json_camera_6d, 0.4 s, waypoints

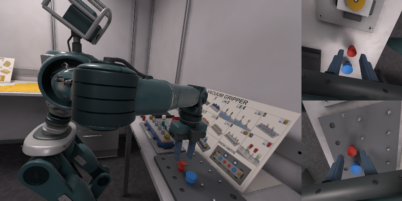R 111 186 483, -10 96 24, 94 2 34, 38. L -41 76 933, -10 96 24, -95 -2 -32, 37. Base. Camera 345, 10 -97 -24
{"right": {"position": [0.111, 0.186, 0.483], "rotation": [-0.322, -0.266, 0.909, 0.941, 0.016, 0.338], "gripper": 0.038}, "left": {"position": [-0.041, 0.076, 0.933], "rotation": [0.302, 0.265, -0.916, -0.948, -0.021, -0.318], "gripper": 0.037}, "base": [0.000, 0.000, 0.000]}

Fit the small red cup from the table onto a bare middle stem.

{"right": {"position": [0.111, 0.186, 0.483], "rotation": [-0.319, -0.264, 0.910, 0.942, 0.016, 0.335], "gripper": 0.038}, "left": {"position": [-0.044, 0.103, 0.941], "rotation": [0.304, 0.265, -0.915, -0.947, -0.021, -0.320], "gripper": 0.037}, "base": [0.000, 0.000, 0.000]}
